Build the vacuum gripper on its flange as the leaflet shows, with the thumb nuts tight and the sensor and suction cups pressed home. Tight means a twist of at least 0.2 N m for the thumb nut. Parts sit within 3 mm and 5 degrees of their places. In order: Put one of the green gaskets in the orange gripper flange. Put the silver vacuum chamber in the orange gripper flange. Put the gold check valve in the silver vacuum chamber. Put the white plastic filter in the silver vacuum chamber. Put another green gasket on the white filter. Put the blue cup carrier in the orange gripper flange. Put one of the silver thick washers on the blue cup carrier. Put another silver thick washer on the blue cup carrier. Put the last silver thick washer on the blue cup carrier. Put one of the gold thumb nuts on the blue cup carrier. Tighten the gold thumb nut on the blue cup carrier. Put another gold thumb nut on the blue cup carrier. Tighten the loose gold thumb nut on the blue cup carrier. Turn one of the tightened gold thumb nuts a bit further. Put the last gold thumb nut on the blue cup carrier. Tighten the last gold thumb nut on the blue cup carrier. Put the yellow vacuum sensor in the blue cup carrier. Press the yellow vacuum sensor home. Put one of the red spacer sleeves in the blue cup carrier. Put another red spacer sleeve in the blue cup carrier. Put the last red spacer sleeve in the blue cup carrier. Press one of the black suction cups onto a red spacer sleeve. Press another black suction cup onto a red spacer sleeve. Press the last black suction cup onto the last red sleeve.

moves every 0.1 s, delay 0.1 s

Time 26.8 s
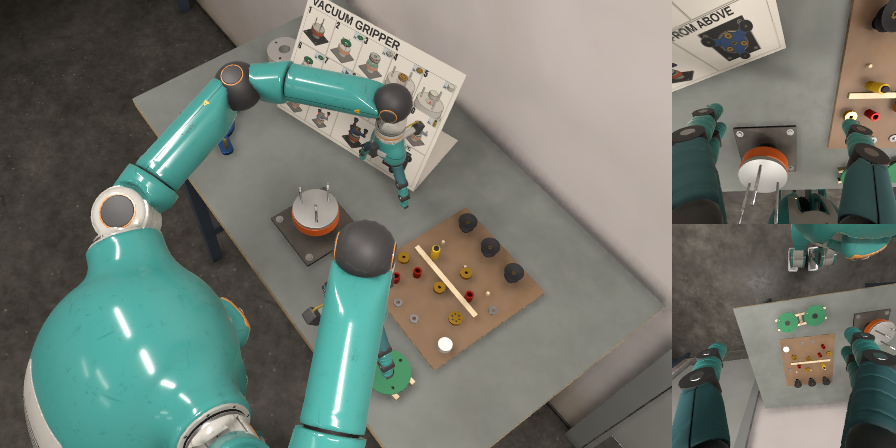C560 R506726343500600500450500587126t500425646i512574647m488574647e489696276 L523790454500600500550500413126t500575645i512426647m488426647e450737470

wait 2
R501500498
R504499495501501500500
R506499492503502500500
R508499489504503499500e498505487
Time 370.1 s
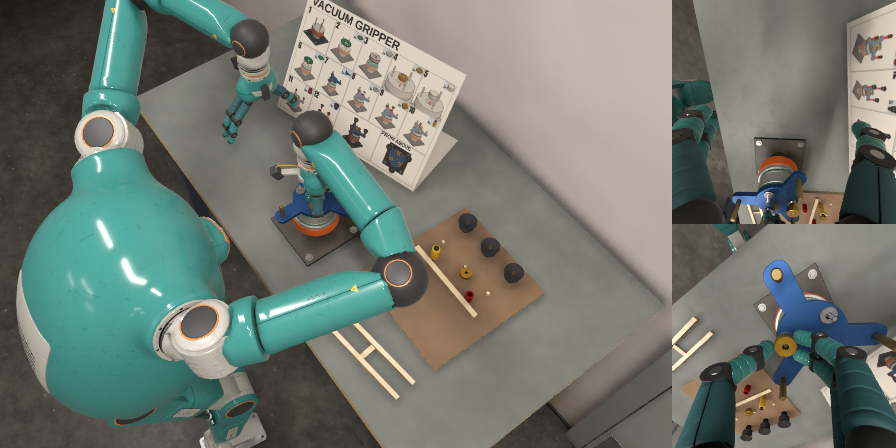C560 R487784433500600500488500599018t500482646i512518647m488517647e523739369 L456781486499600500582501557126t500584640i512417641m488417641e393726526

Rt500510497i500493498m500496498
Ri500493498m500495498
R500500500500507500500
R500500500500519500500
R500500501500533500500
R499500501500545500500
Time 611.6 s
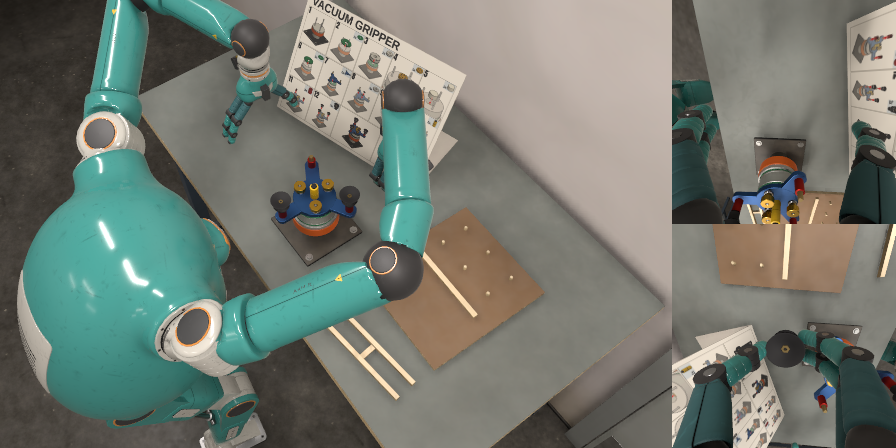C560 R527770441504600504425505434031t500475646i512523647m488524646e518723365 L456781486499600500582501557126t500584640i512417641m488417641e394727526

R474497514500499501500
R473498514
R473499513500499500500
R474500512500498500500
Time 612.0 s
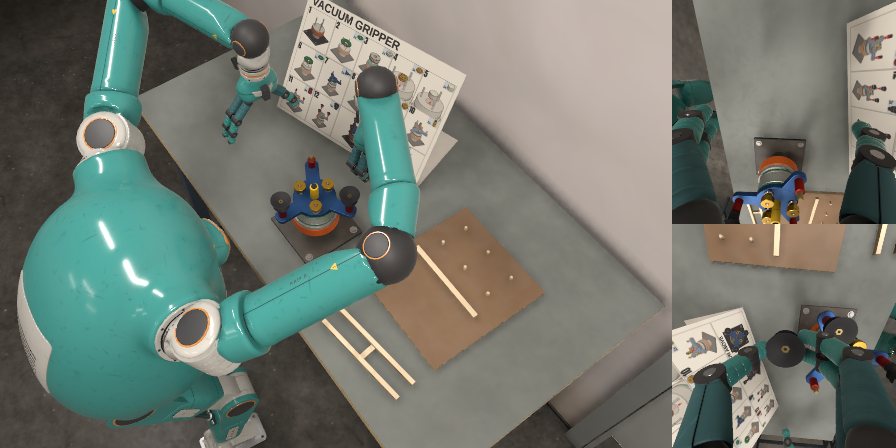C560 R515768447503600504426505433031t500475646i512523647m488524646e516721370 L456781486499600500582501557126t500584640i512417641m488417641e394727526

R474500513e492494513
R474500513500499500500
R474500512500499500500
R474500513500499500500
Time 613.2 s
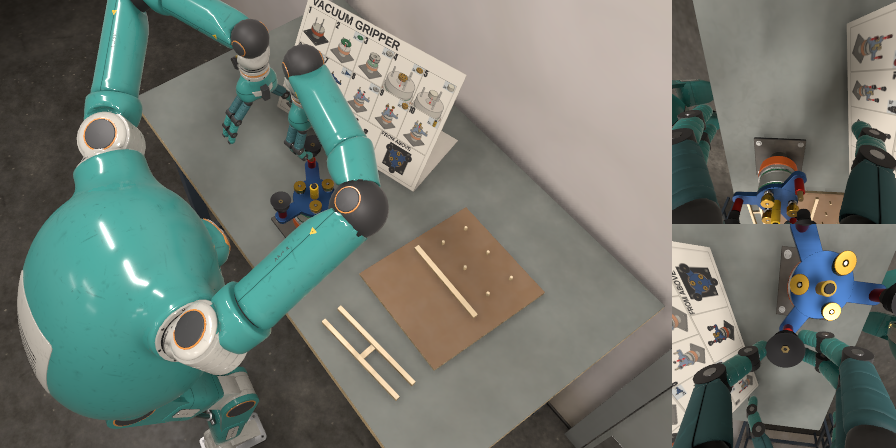C560 R484772462504600504429505430031t500475645i512523647m488524646e506718389 L456781486499600500582501557126t500584640i512417641m488417641e394727526

hold
R500501500
hold
hold
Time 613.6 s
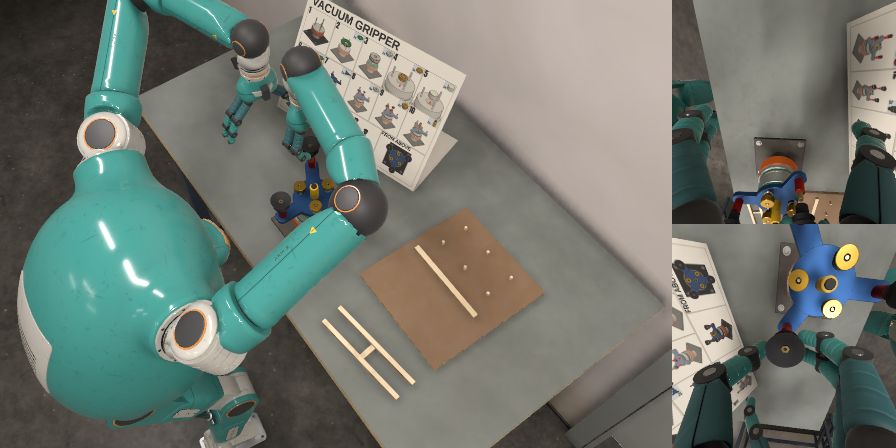C560 R484773462503600504429505430031t500475646i512523647m488524646e506718389 L456781486499600500582501557126t500584640i512417641m488417641e394727526

R500501500
R500503500
R500504500
R500504500
R500504500
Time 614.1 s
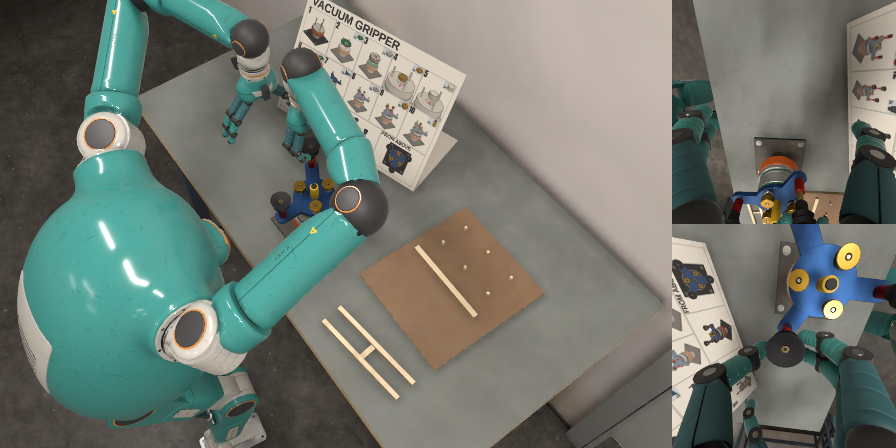C560 R484774462503600504429505430031t500475646i512523647m488524646e506719389 L456781486499600500582501557126t500584640i512417641m488417641e394727526

R500503500
R500503500
R500504500
R500504500
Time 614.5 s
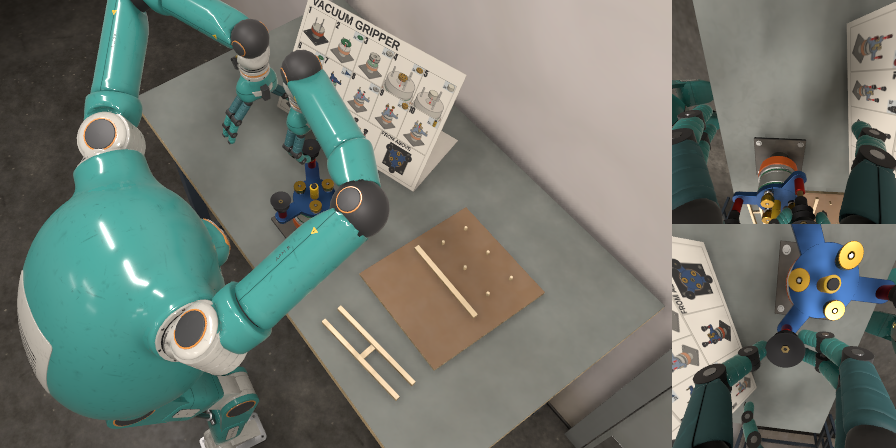C560 R484775462504600504429505430031t500475646i512523647m488524646e507720389 L456781486499600500582501557126t500584640i512417641m488417641e394727526

R500503500
R500503500
R500504500
hold
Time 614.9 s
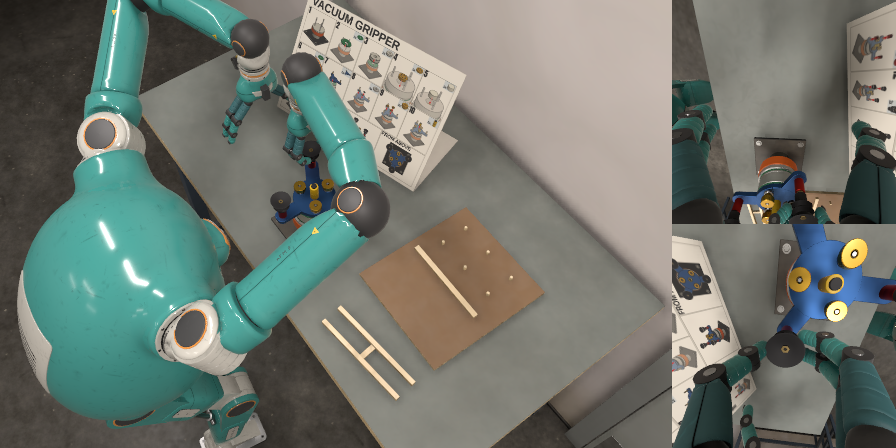C560 R484777462503600504429505430031t500475646i512523647m488524646e507720390 L456781486499600500582501557126t500584640i512417641m488417641e394727526

hold
Rt500506498m500496500
hold
Rt500507498i500494499m500494499
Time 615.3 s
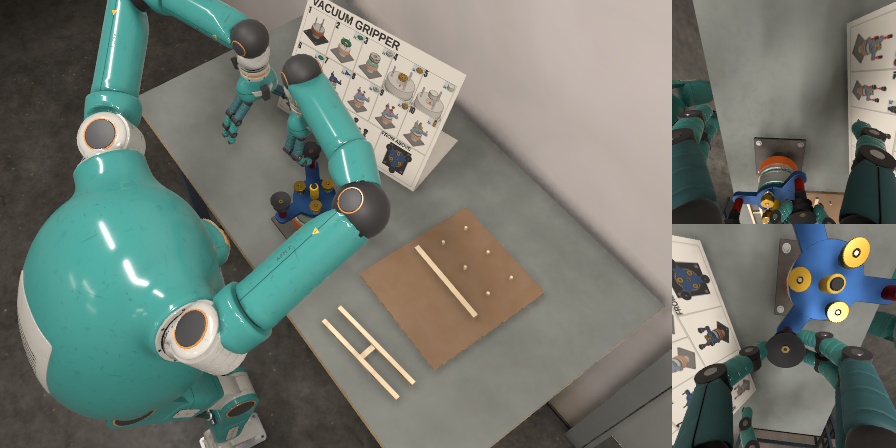C560 R484777462503600504429505430028t500477645i512522646m488522646e507721390 L456781486499600500582501557126t500584640i512417641m488417641e394727526

Rt500512496i500490497m500490497
R500500499t500516494i500486496m500486496
Rt500516494
Rt500517493i500485495m500486495
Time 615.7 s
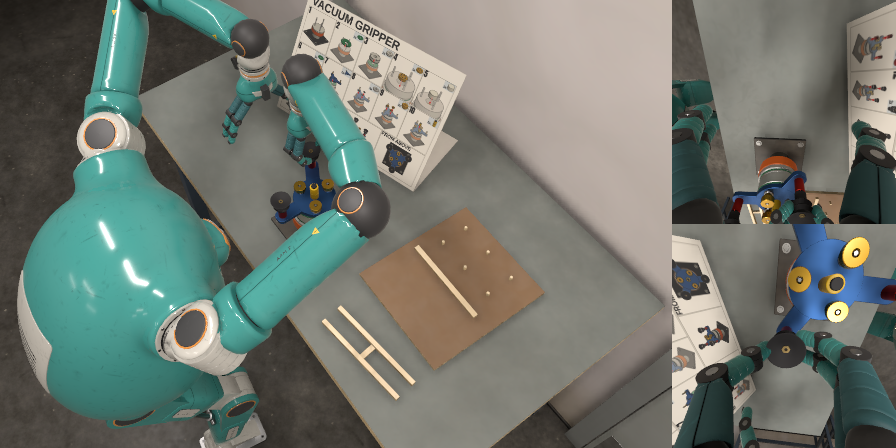C560 R484777462503600504429505430024t500480644i512521646m488521646e507721390 L456781486499600500582501557126t500584640i512417641m488417641e394727526

R500502500
R500503500
R500504500
R500504500
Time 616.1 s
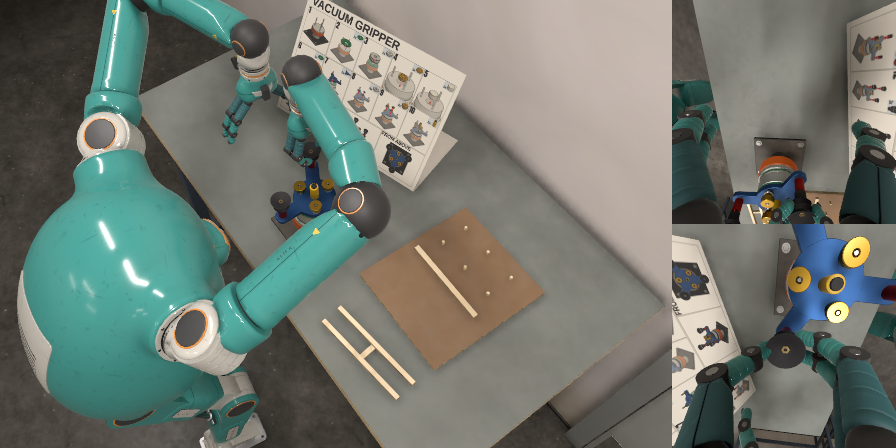C560 R484778462503600504429505430023t500480644i512520646m488520646e507721389 L456781486499600500582501557126t500584640i512417641m488417641e394727526

R500505500
R500506500
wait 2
R500503500t500515495i500490497m500491497
R500500500t500512496i500491498m500492498
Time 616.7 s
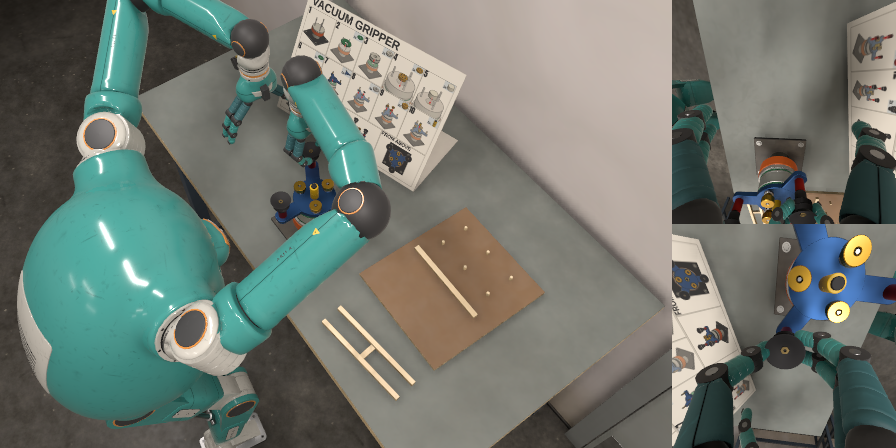C560 R484778462503600504429505430022t500479644i512519645m488519645e507721390 L456781486499600500582501557126t500584640i512417641m488417641e394727526

R500499500t500511497i500493499m500493499
R500498500t500510497m500494498
R500498500t500509497i500493498m500494498
R500497499t500509497i500493498m500494498
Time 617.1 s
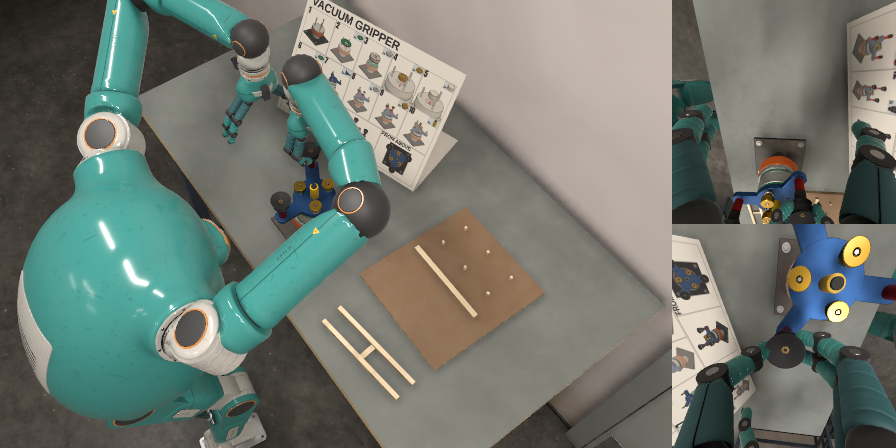C560 R484778462503600503429505430024t500479645i512520646m488520646e507721390 L456781486499600500582501557126t500584640i512417641m488417641e394727526

hold
Rt500508497i500494498
Rm500495498
hold
R501498500t500506498i500496499m500496499
R500499500t500502500i500499500m500499500
R500500500t500499500i500501500m500501500
Rt500498500i500502500m500502500
Rt500497500i500503500m500503500
Rt500496500i500504500m500504500
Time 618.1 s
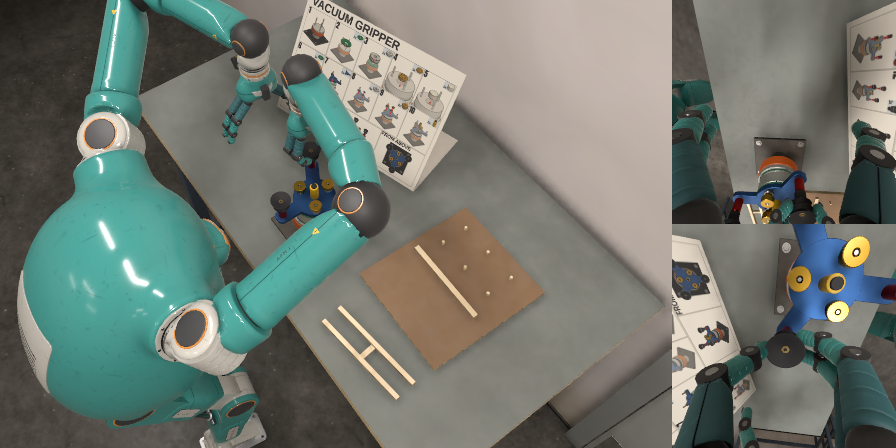C560 R484777462503600504429505430028t500477645i512522647m488522646e507721390 L456781486499600500582501557126t500584640i512417641m488417641e394727526

Rt500488500i500512500m500512500
R500497500t500481500i500519500m500519500
R500493500
R500488500
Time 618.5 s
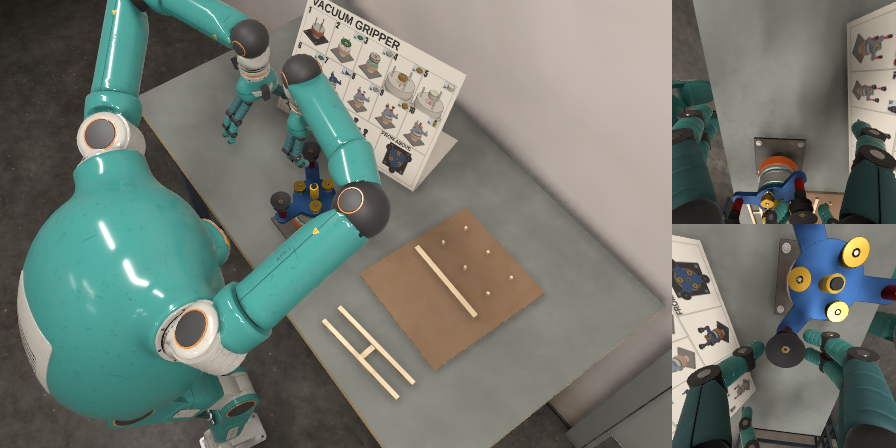C560 R484777462503600504429505430049t500466646i512532647m488532647e507721390 L456781486499600500582501557126t500584640i512417641m488417641e394727526

R500484500
R500480500
R500476498i500501500
R502471491499502501500
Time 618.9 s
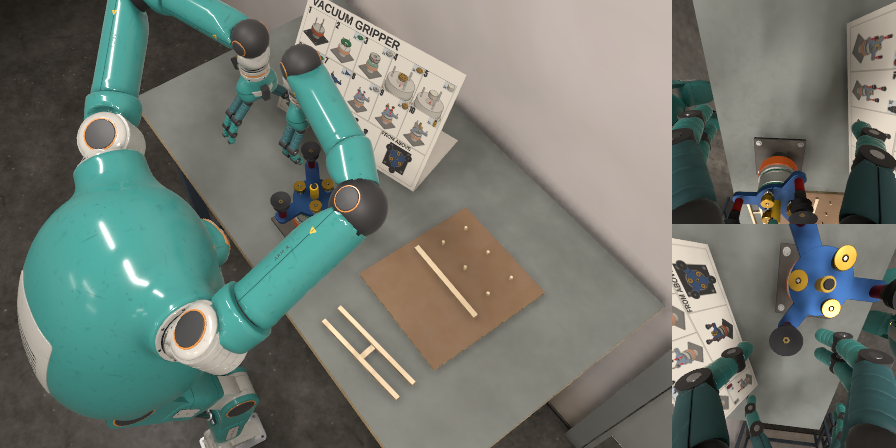C560 R484772462503600504429505430068t500457645i512542647m488542646e506718389 L456781486499600500582501557126t500584640i512417641m488417641e394727526

R504469481498505503500
R506473471498506503500
R507480467498505502500e507487472
R505489478
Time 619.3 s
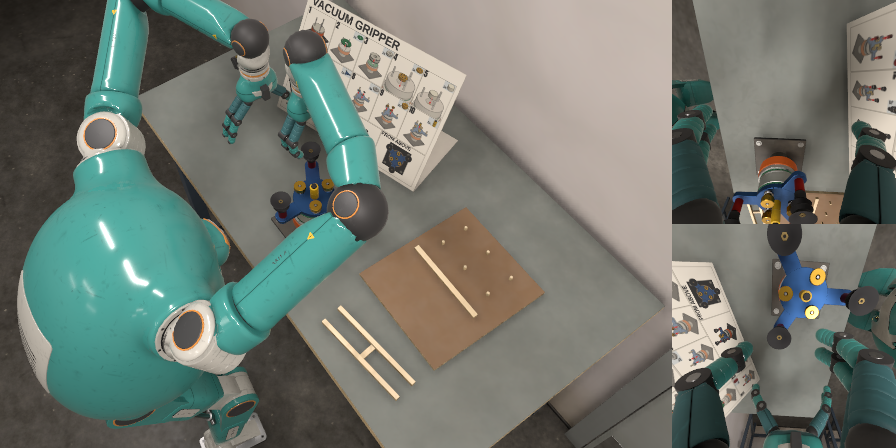C560 R485759457501600502426502433069t500456645i512542647m488543646e506713383 L456781486499600500582501557126t500584640i512417641m488417641e394727526

hold
R500501500
hold
hold
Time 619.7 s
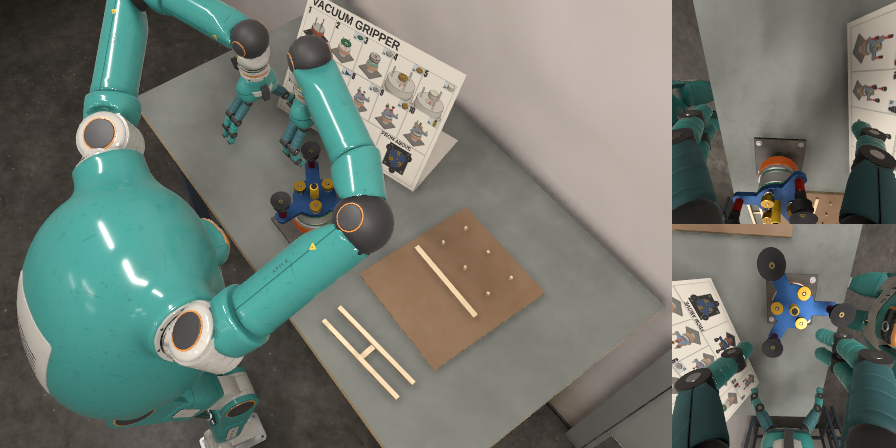C560 R486755449500600501424500435069t500456645i512542647m488543646e507710378 L456781486499600500582501557126t500584640i512417641m488417641e394727526

hold
R505500488500501500500t500492500i500508500m500508500 L499497501
R510500476t500483500i500517500m500517500 L497494502
R516501464500501500500t500476500i500524500m500521500 L495491502
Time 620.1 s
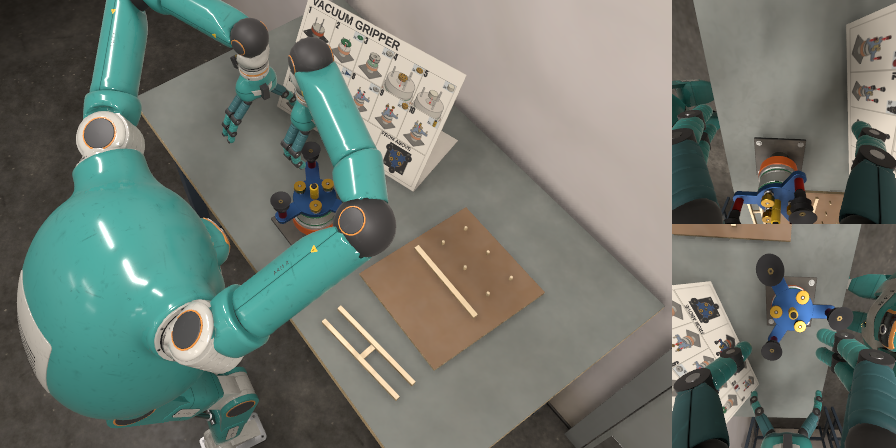C560 R488755446500600501423500436076t500453646i512546647m488546647e508710376 L456780486499600499582501557126t500584640i512417641m488417641e393727526

R519501457t500476500i500521501m500520501 L494489503
R520501455500502500500t500483499i500513500 L494488503
R520501455t500492499i500509499m500511499 L494488503
R520500455499501501500m500506499 L495488504
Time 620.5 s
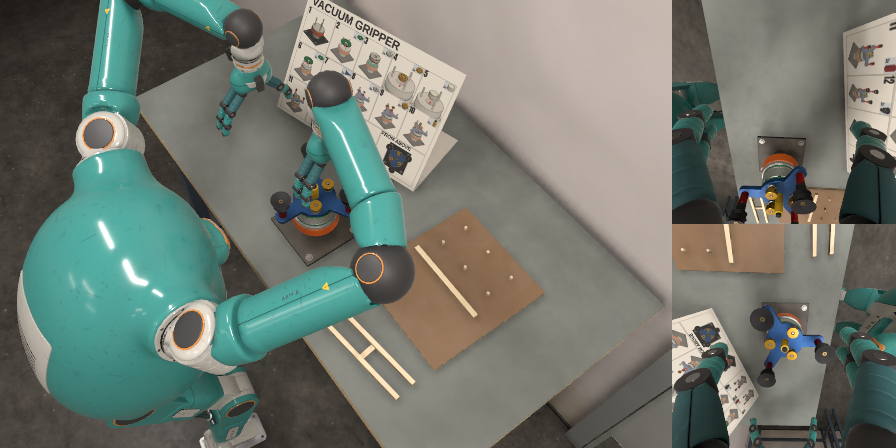C560 R495756430500600501422501437124t500427646i512569648m488568647e514712358 L453776487499600499582501557126t500584640i512417641m488417641e390726526

R520500455499501501500 L495488504
R521500455499502500500e499506453 L494488503
R520500454 L494488503
R520501454499501500500 L494488504
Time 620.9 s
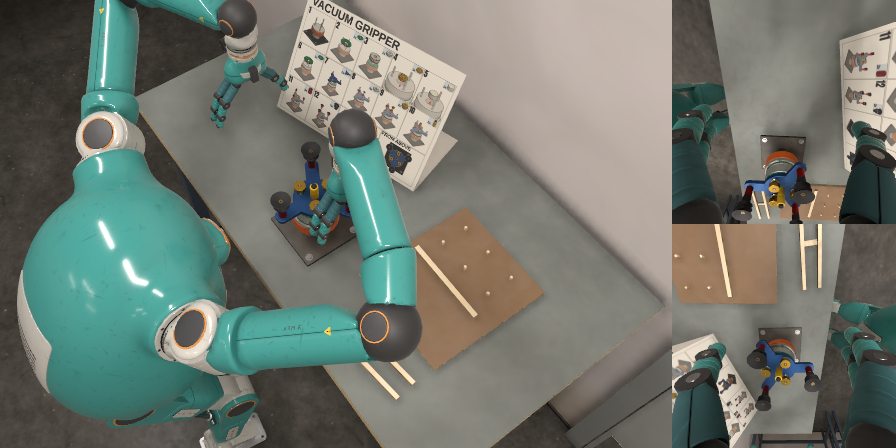C560 R504756408500600501421500439126t500425645i512574647m488574646e515715338 L451770489499600499582501557126t500584640i512417641m488417641e388725526

R520501455 L494488504
R518501459500501500500 L495490503
R515501464500502500500 L495491503
R512501471 L496492503
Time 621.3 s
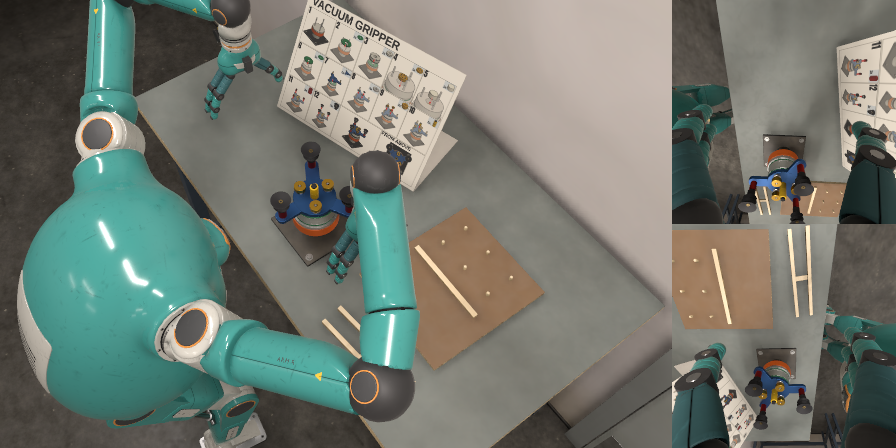C560 R512756389500600501420500440126t500425645i512574647m488574646e512720319 L448766490499600499582501557126t500584640i512417641m488417641e385725525

R509500479 L497494502
R505500490
hold
R500500500
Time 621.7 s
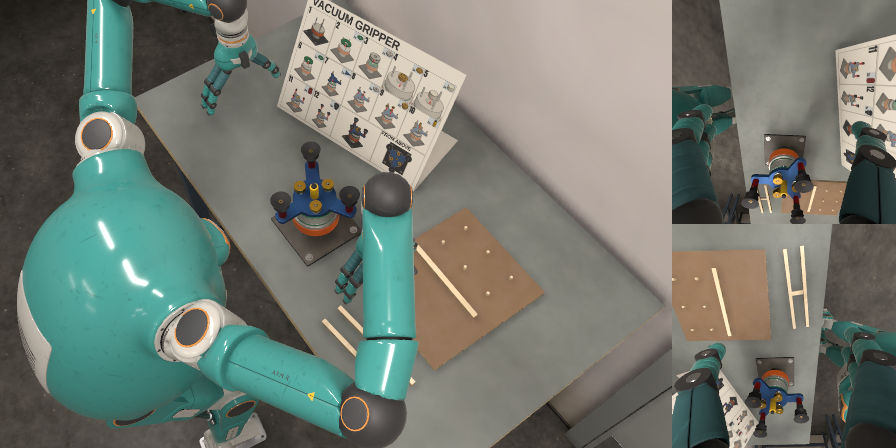C560 R515756382499600501419500441126t500425645i512574647m488574646e509723311 L447764491499600500582501557126t500584640i512417641m488417641e384724525

L500500500
R500500500
hold
hold
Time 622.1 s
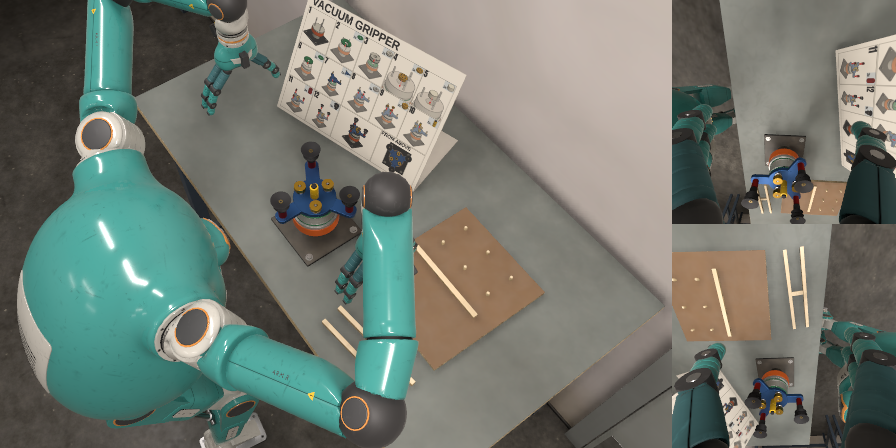C560 R515756382500600501419500441126t500425645i512574647m488574646e509723311 L447764491499600500582501557126t500584640i512417641m488417641e384724525

hold
hold
hold
hold
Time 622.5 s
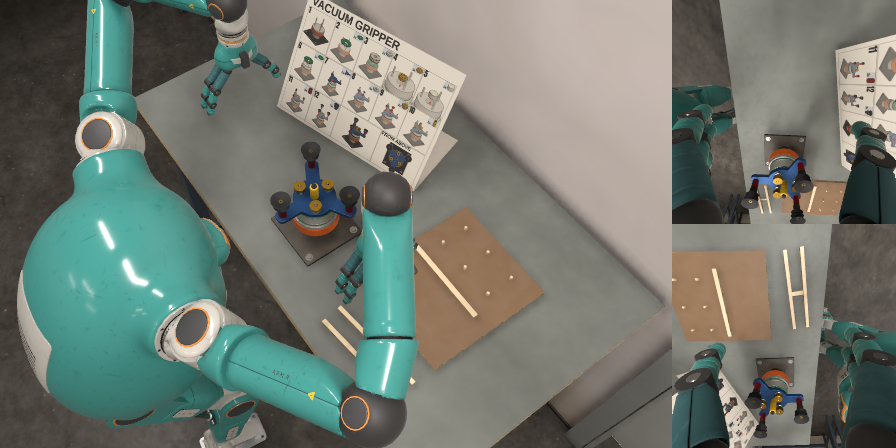C560 R515756382500600501419500441126t500425645i512574647m488574646e509723311 L447764491499600500582501557126t500584640i512417641m488417641e384724525

done
